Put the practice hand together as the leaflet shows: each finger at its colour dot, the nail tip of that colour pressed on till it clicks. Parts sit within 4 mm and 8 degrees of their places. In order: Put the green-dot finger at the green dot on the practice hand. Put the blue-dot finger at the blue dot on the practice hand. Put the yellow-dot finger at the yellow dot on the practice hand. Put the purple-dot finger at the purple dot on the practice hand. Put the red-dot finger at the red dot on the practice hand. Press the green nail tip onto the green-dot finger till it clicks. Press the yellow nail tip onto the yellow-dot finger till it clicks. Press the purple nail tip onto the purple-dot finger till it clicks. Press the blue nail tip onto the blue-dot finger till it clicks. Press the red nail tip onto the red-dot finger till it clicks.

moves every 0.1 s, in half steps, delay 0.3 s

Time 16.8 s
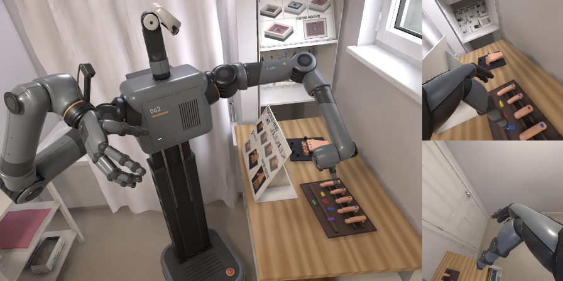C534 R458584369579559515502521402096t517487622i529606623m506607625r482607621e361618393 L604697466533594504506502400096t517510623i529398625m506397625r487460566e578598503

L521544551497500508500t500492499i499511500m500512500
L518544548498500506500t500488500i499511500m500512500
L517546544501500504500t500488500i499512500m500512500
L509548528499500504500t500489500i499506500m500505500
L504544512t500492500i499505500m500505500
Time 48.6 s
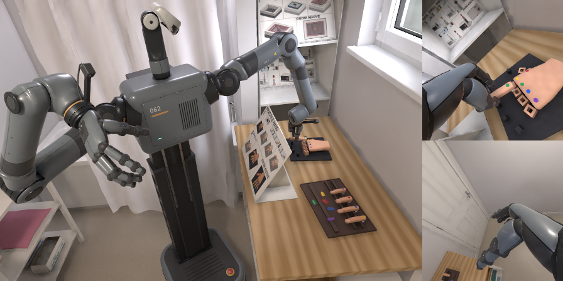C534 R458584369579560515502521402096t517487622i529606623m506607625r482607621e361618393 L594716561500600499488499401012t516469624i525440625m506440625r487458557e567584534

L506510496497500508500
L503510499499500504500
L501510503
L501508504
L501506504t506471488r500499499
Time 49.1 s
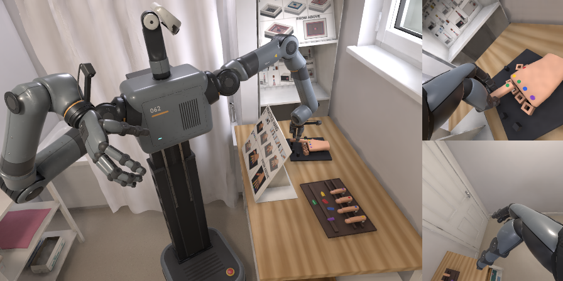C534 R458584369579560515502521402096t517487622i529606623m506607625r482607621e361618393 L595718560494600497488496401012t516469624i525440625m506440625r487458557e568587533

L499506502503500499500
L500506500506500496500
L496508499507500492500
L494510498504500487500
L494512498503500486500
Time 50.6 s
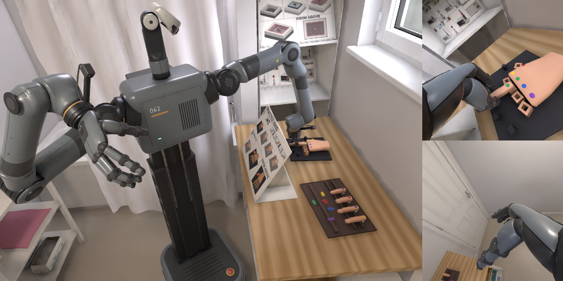C534 R458584369579559515502521402096t517487622i529606623m506607625r482607621e361618393 L595724560508600500487501401012t517469624i525441625m506441624r486457556e570593532

Lt500501500
Lt500501500i500498500m500498500
Lt500502500i500498500m500498500
Lt500504500i501493500m500494500r500501502
Li501494499m500495500r500501505
Lt501500499i500496499m500497500r500501506
Lt501498500r500501505
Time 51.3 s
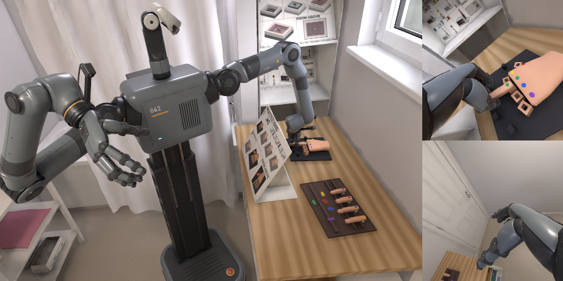C534 R458584369579560515502521402096t517487622i529606623m506607625r482607621e361618393 L595725560507600499487500401018t516472624i525438625m506438624r486457556e570593532

Li500501500r500501505
L500496500t500499500r500501504
L500490500r500501503
L501474498
L501460490r500500501
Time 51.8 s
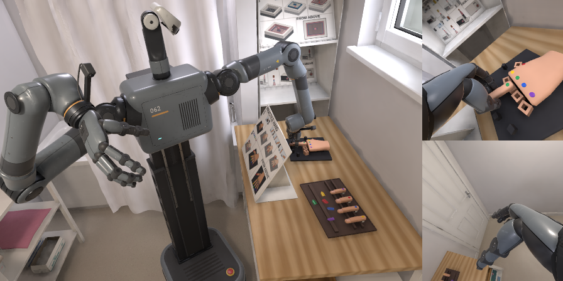C534 R458584369579560515502521402096t517487622i529606623m506607625r482607621e361618393 L594725560507600499487500401024t517474624i525433624m506434624r487459563e570593532

L506454462501498498500
L513458430501496498500
L516474408500494500500
L518492396500494500500
L519502393
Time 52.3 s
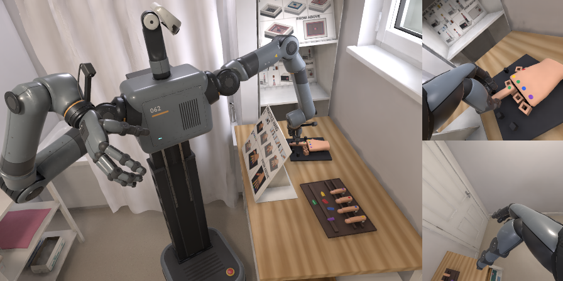C534 R458584369579560515502521402096t517487622i529606623m506607625r482607621e361618393 L595717557508600500488501401023t517473623i525434625m506434624r487460566e568586533

L519502394498496499500
L517500394499496497500
L517500394501496498500
L516502396500496500500
L518502396500496500500
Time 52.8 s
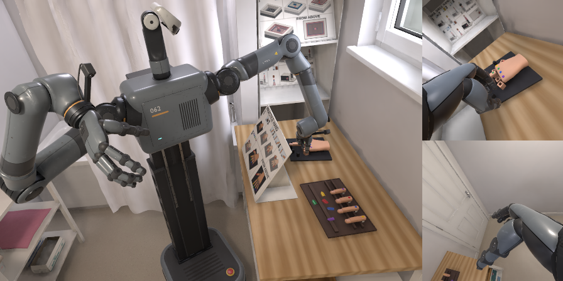C534 R458584369579560515502521402096t517487622i529606623m506607625r482607621e361618393 L599714532508600500492501400023t517473623i525434625m506434624r487459567e569587530

L519500394499496497500
L517500394499496497500
L516502396501496498500e519540443
L516502396501496498500
L519500394
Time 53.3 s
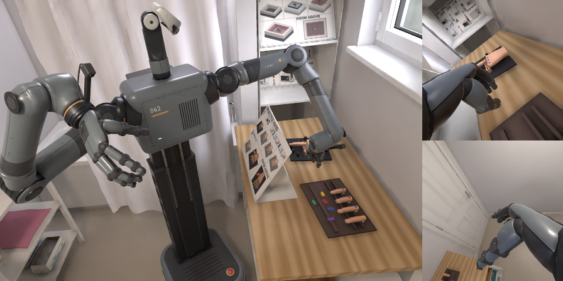C534 R458584369579560515502521402096t517487622i529606623m506607625r482607621e361618393 L605714501510600500496501400023t517473623i525434625m506434624r487459567e575598522

L516500396498496499500
L516500396
L517502398501496498500
L515508404501496498500
L512516413
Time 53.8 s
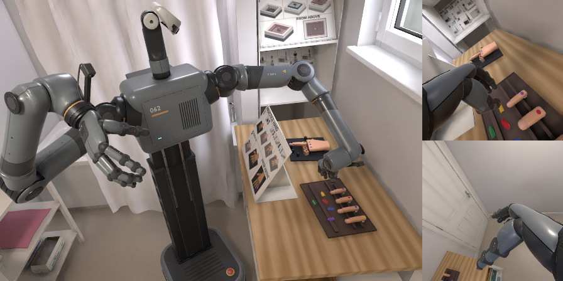C534 R458584369579560515502521402096t517487622i529606623m506607625r482607621e361618393 L609714475511599501499501400023t517473623i525434625m506434624r487459567e578609505

L510524432499498497500
L508528452499498497500
L506520477
L502508494
hold
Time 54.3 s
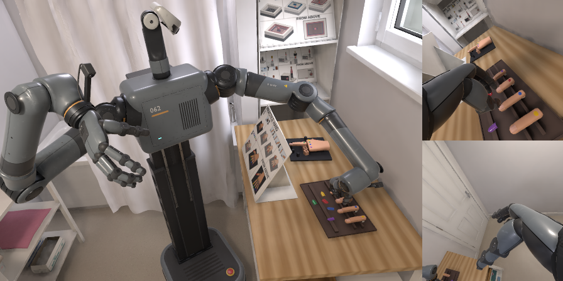C534 R458584369579560515502521402096t517487622i529606623m506607625r482607621e361618393 L613717447511599501503501400023t517473623i525434625m506434624r487459567e575621485

hold
hold
hold
L503518505501498498500t500502500i500498500m500498500
L503534509
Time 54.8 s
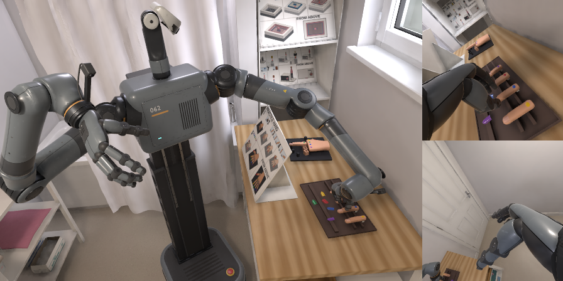C534 R458584369579560515502521402096t517487622i529606623m506607625r482607621e361618393 L614720445512599501504500400023t517473623i525434625m506434624r487459567e573623480

L502538507500498500500t500501500
L501532503
L500520500
hold
hold
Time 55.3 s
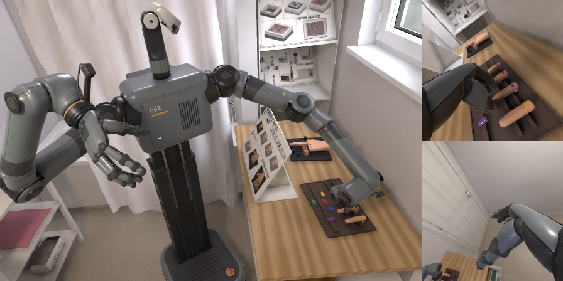C534 R458584369579560515502521402096t517487622i529606623m506607625r482607621e361618393 L614725446512599501505501400026t517475623i525432625m506432624r487459567e571627479

hold
Lt500495500i500505500m500505500
hold
Lt500495500i500505500m500505500
Lt500496500i500505500m500505500
Lt500496500i500505500m500505500
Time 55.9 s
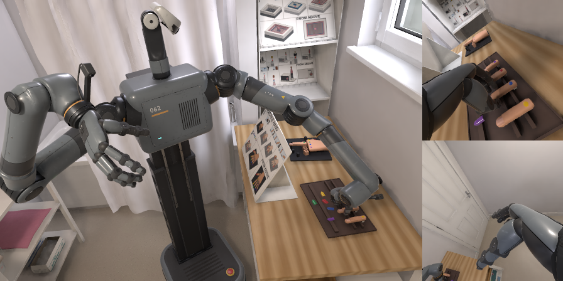C534 R458584369579560515502521402096t517487622i529606623m506607625r482607621e361618393 L614728446512599501505501400024t517474623i525433625m506433624r487459567e570629477

Lt500501500i500503500m500505500
Lt500494498i500503499m500502499
Lt502483494i499507497m500506496r500500498
Lt503472489i499511495m500510494r500500497
Lt503472489i499513495m500512494
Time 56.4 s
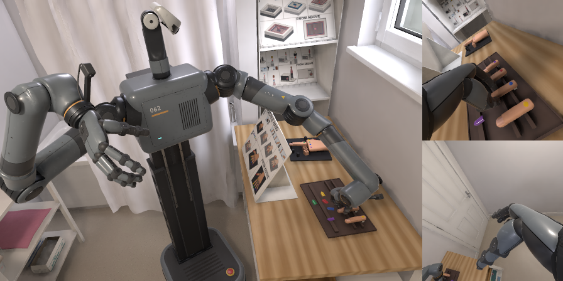C534 R458584369579560515502521402096t517487622i529606623m506607625r482607621e361618393 L614728446512599501505501400014t517470624i525439625m506440625r487459567e570629477

Lr500500497
Li499514495r500500497
hold
L499482502r500500497
L497448508
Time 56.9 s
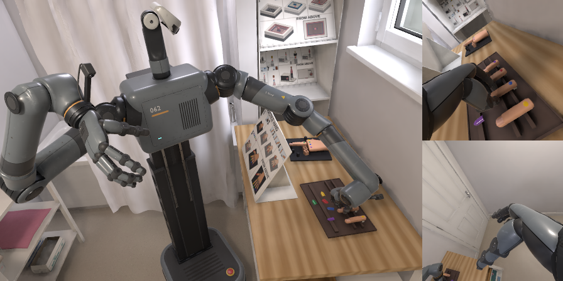C534 R458584369579560515502521402096t517487622i529606623m506607625r482607621e361618393 L614728446512599501505501400011t516467623i525439624m506440624r487459563e570629477

L493426527
L489424553r500499498
L485444577499500502500
L480472597
L477492606501500503500t504474490r500499498
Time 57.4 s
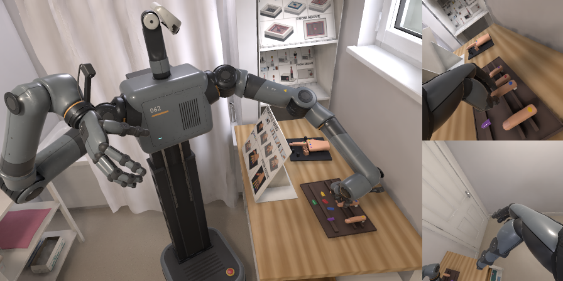C534 R458584369579560515502521402096t517487622i529606623m506607625r482607621e361618393 L614719448513599501505500400011t516467623i525439624m506440624r487459559e575622484

L477498606
L477500606499502502500
L476500608
L476498608501500503500
L477498606
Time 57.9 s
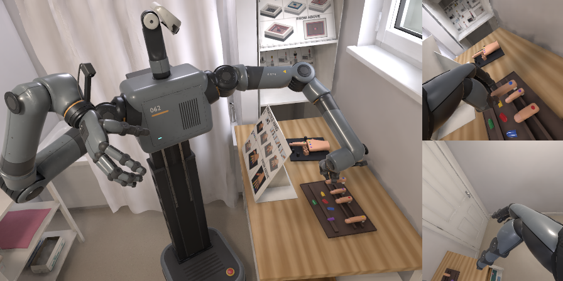C534 R458584369579560515502521402096t517487622i529606623m506607625r482607621e361618393 L608711474512599501505500400011t517467623i525439624m506440624r486458557e578607507

L479500607499500502500
L479500607
L477498606
L477498606
L477498606499502502500
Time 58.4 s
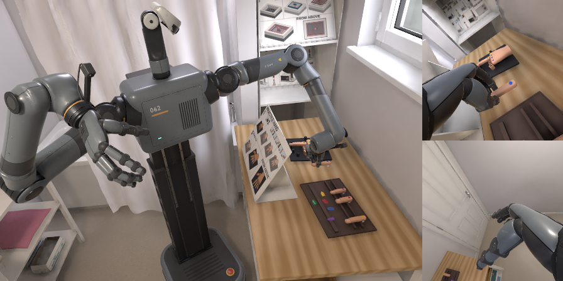C534 R458584369579560515502521402096t517487622i529606623m506607625r482607621e361618393 L602711503511599500504500400011t517467623i525439624m506440624r486458556e574595523

L477498606
L478500604
L478502604501500503500
L481514589
L489534558
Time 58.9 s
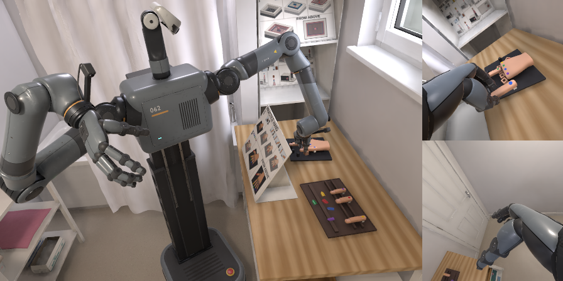C534 R458584369579560515502521402096t517487622i529606623m506607625r482607621e361618393 L596711532510599499503499400011t517467623i525439624m506440624r486458556e568584531

L494536530
L499518510
hold
hold
hold
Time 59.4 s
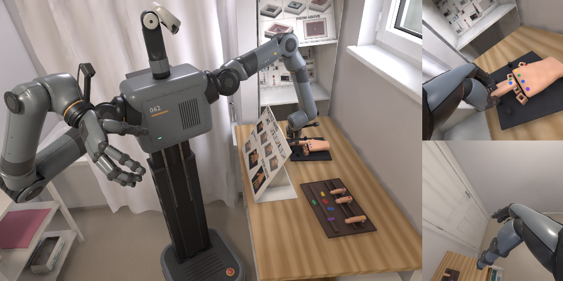C534 R458584369579560515502521402096t517487622i529606623m506607625r482607621e361618393 L592717551509600500503499400011t517467623i525439624m506440624r486458556e568585533

hold
hold
hold
L501502498496502505500
L503504497495502509500
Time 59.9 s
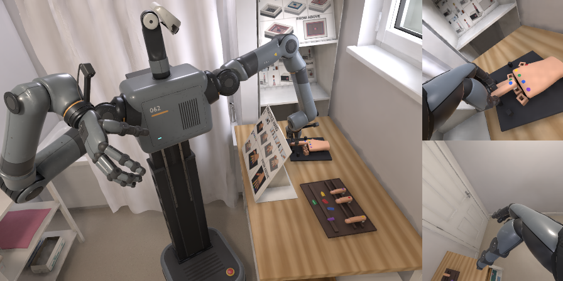C534 R458584369579560515502521402096t517487622i529606623m506607625r482607621e361618393 L591717552509600500503500400011t517467623i525439624m506440624r486458556e568586533

L504504499495502509500
L504504499496502507500
L504506501
L501508503499500502500
L499506504
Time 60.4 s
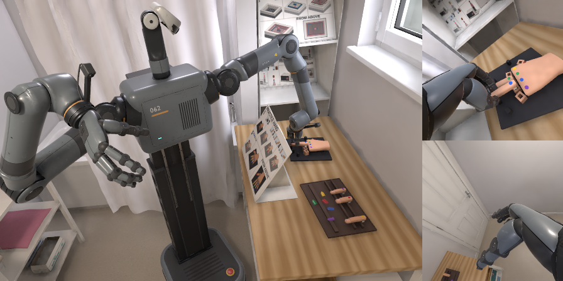C534 R458584369579560515502521402096t517487622i529606623m506607625r482607621e361618393 L592718551504600497502497400011t517467623i525439624m506440624r486458556e568586533

L501506504
L501506503503500499500
L500506500508500496500
L497508497509500492500
L495512496506500487500
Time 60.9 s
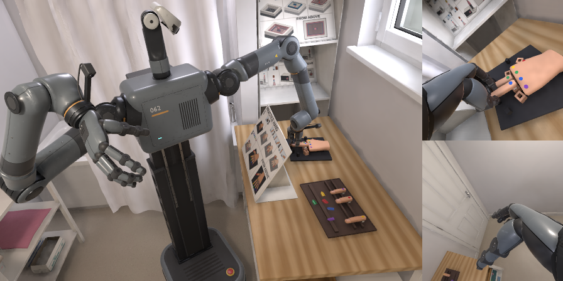C534 R458584369579560515502521402096t517487622i529606623m506607625r482607621e361618393 L592720552502600496501496400011t517467623i525439624m506440624r486458556e568588533

L495514496504500487500
L495514496502500488500
L494514498501498490500
L496512499501498492500
L498510499
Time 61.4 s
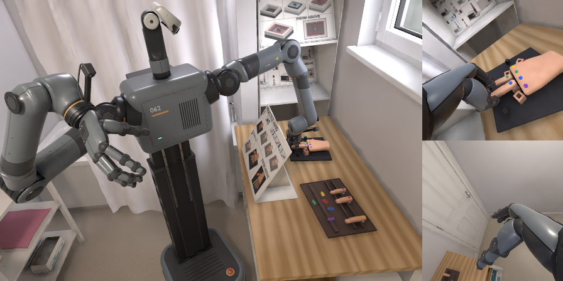C534 R458584369579560515502521402096t517487622i529606623m506607625r482607621e361618393 L592723552510600502501502400011t517467623i525439624m506440624r486458556e570591532

L500510500
hold
L502508501497502501500
hold
L502506501
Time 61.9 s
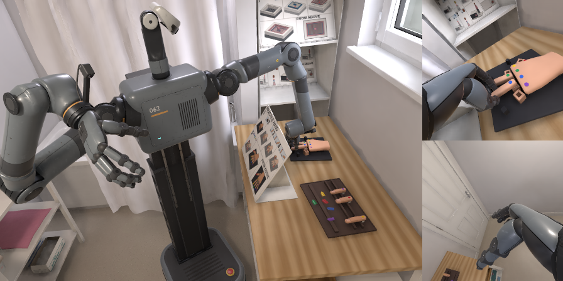C534 R458584369579559515502521402096t517487622i529606623m506607625r482607621e361618393 L591724551516599503503503400011t517467623i525439624m506440624r486458556e570593531

L504500499498498506500
L507496498499496508500
L503498503499506502500
L497504508499514496500
L497506501501504496500
L499508496501490498500
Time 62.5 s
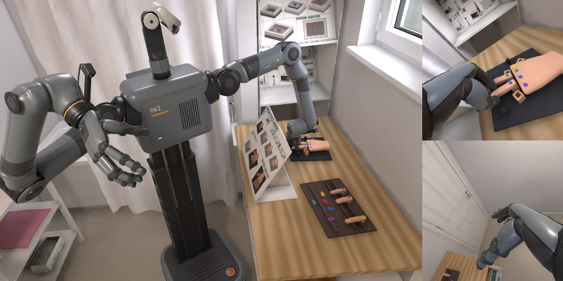C534 R458584369579560515502521402096t517487622i529606623m506607625r482607621e361618393 L592724551512599503504503400011t517467623i525439624m506440624r486458556e570593531

hold
L500504500497502501500
hold
hold
L500506500t503480493i499511496m500508497
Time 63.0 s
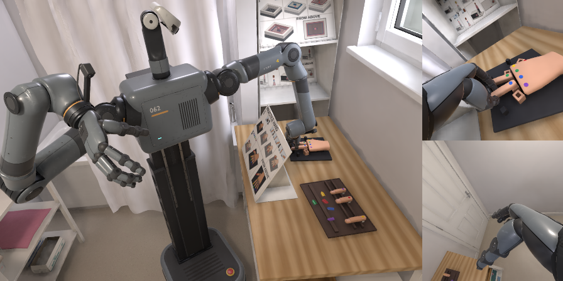C534 R458584369579560515502521402096t517487622i529606623m506607625r482607621e361618393 L592724551515599504503503400011t517467623i525439624m506440624r486458556e570594531

Lt501493498i500504499m500503499
Lt500501500i500499500m500499500
Lt500501500i500499500m500499500
Lt500501500i500498500m500498500
Lt500502500i500498500m500497500
Li500497500m500496501
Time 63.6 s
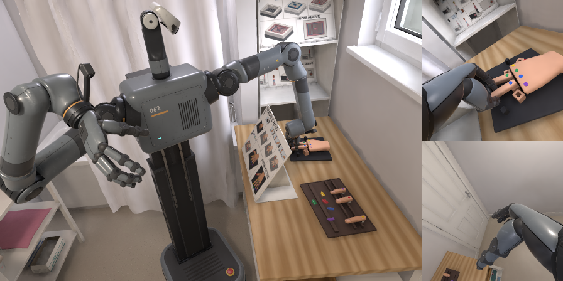C534 R458584369579559515502521402096t517487622i529606623m506607625r482607621e361618393 L592724551515599503502503400013t517468623i525438625m506440624r486458556e570594531

Lt500502500i500499500m500495501
hold
L501500503m500495501
L502494501m500495501
L502480501m500495501
L503464497m500496501
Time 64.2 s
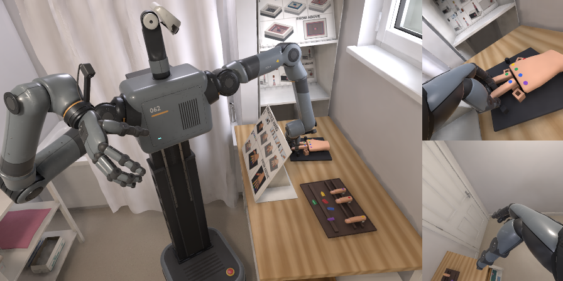C534 R458584369579559515502521402096t517487622i529606623m506607625r482607621e361618393 L591725551515599503502502400018t517472623i525435625m506438623r486458556e570594531

L506446477m500499500r500501503
L508436456499500502500i500499500m500501500r500501505
L512454441501500504500r500501505
L515482429r500501506
L516498427499498502500r500501505
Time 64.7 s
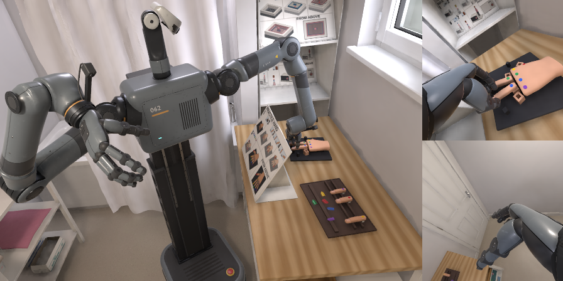C534 R459584369579560515502521402096t517487622i529606623m506607625r482607621e361618393 L592717549515599502502502400021t517472623i525435625m506433624r487458557e568587532

L517500430r500501504
L515500431499500502500
L513500430499500502500r500500501
L513500430499500502500r500500501
L515500431499500502500
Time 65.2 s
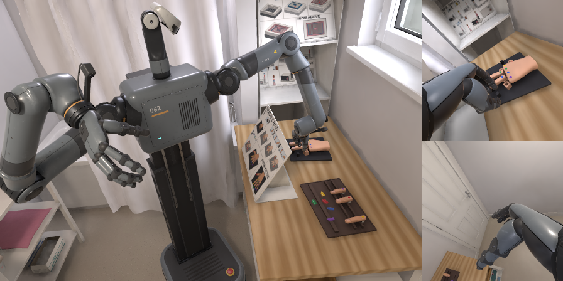C534 R458584369579560515502521402096t517487622i529606623m506607625r482607621e361618393 L596711531512599503503502400021t517472623i525435625m506434624r487460565e569585531

L515500431499500502500e515524475
L515500431499498502500e515524473
L515500429e513522473
L514502433499500502500
L515500431
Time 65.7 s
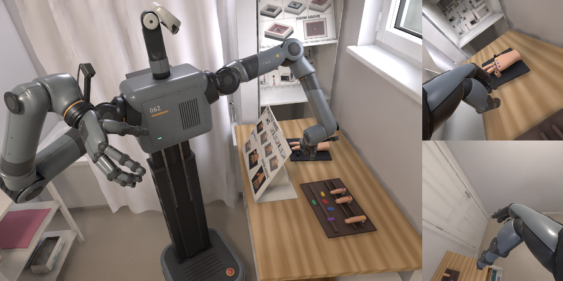C534 R458584369579560515502521402096t517487622i529606623m506607625r482607621e361618393 L600711512510599502503502400021t517472623i525435625m506434624r487460567e572592526

L512498432499500502500
L513500430
L515500431
L515500431499500502500
L514500433
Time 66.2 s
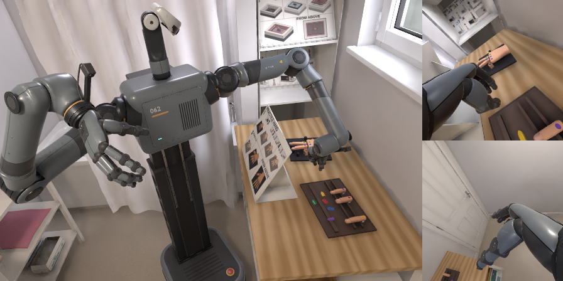C534 R458584369579560515502521402096t517487622i529606623m506607625r482607621e361618393 L604711493509600502503501400021t517472623i525435625m506434624r487460567e576599518

L515500431
L515500431497498501500
L515500431
L514500433
L515498431500500500500
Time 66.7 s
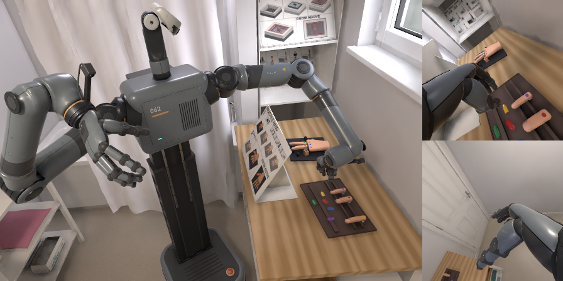C534 R458584369579560515502521402096t517487622i529606623m506607625r482607621e361618393 L608711474507600502503501400021t517472623i525435625m506434624r487460567e578607507

L515498431499500502500
L513500430
L512500432
L514500433500500500500
L515500431499500502500
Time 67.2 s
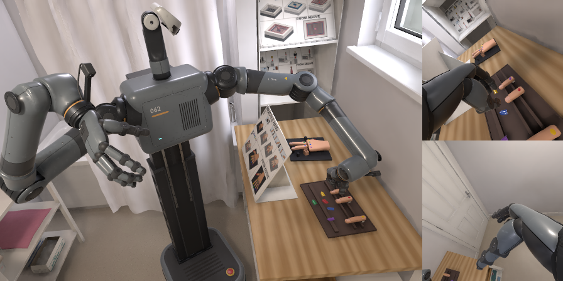C534 R458584369579560515502521402096t517487622i529606623m506607625r482607621e361618393 L612710455505600501505501400021t517472623i525435625m506434624r487460567e578614493

L513500437
L511500447
L506498468
L501498490
hold
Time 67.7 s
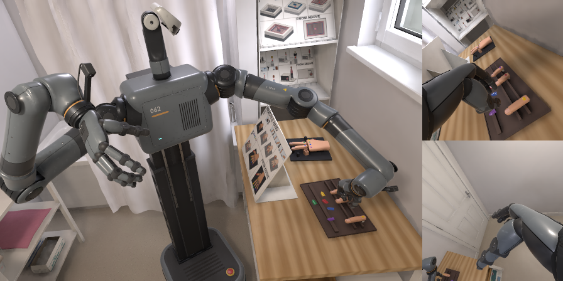C534 R458584369579560515502521402096t517487622i529606623m506607625r482607621e361618393 L615710437503600501505501400021t517472623i525435625m506434624r487460567e572621475

hold
hold
hold
R499506497 L500506500
R500518500e500518500 L500518500e499518497
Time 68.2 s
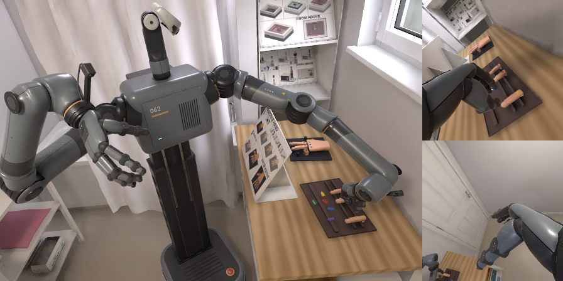C534 R458584369579560515502521402096t517487622i529606623m506607625r482607621e361618393 L616710433504600501505500400021t517472623i525435625m506434624r487460567e570623470

R499532502e500534500 L500534500e500534500
R501542503e500542500 L500542500e502542501
R500538500e501538498 L501538498e501538503
R501526498e501526498 L501526498e502528501
R500510500
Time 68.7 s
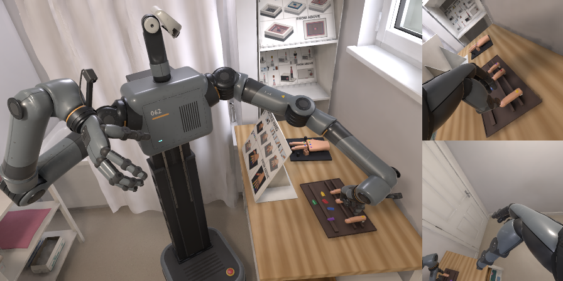C534 R458588369579560515502521402096t517487622i529606623m506607625r482607621e361622393 L616714433504600501505500400021t517472623i525435625m506434624r487460567e570627470

L499500502
hold
hold
hold
L500518500499500502500t500503500i500497500m500497500
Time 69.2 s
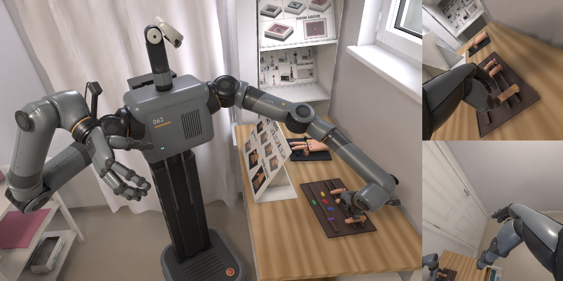C534 R458594369579560515502521402096t517487622i529606623m506607625r482607621e361628393 L616720433504600501505500400021t517472623i525435625m506434624r487460567e570632470

L499534502
L499538502
L500532500
L500520500
hold
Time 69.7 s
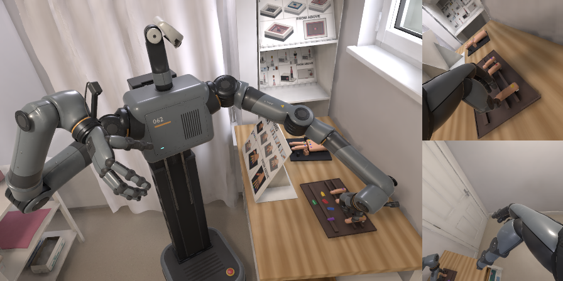C534 R458594369579560515502521402096t517487622i529606623m506607625r482607621e361628393 L616724433503600500505500400025t517474623i525432625m506432624r487460567e569635468

hold
hold
Lt500495500i500505500m500504500
hold
Lt500495500i500505500m500504500
Lt500496500i500505500m500505500
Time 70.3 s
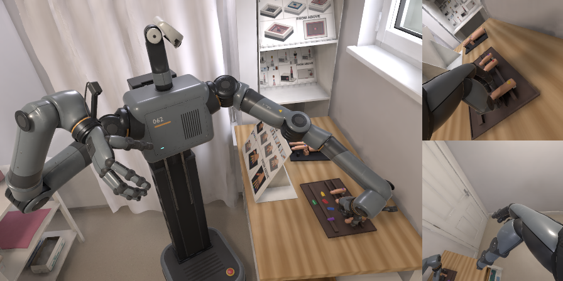C534 R458594369579560515502521402096t517487622i529606623m506607625r482607621e361628393 L616728433503600500505500400027t517475623i525432625m506431624r487460567e566638465

Lt500496500i500505500
Lt500496500i499505500m500505500
Lt500501500i500500499m500505500
Lt502490497i500506498m500504498r500500499
Lt503479493i499510496m500507496r500500497
